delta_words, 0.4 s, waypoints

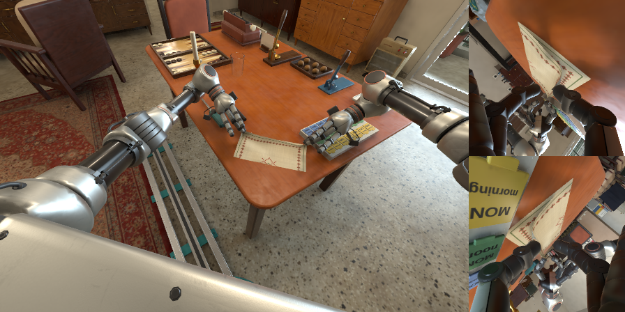R 264 484 448, -80 54 -25, -19 -62 -76, 15, tips 0 -17 145, 23 94 136, 0 16 146, -23 94 136. L 29 486 512, 58 55 -60, 19 63 76, 15, tips 0 17 144, 23 -94 136, 0 -16 146, -23 -98 133. Base. Head 14 52. Camera 535, 0 79 62, 100 0 0

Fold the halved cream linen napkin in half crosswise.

R right 28 up 16 near 7 open 7t500496500i500505496m500503500r500505496 L left 29 up 16 away 7 open 8t500504500i500494495m500496501r500495497 B500500500
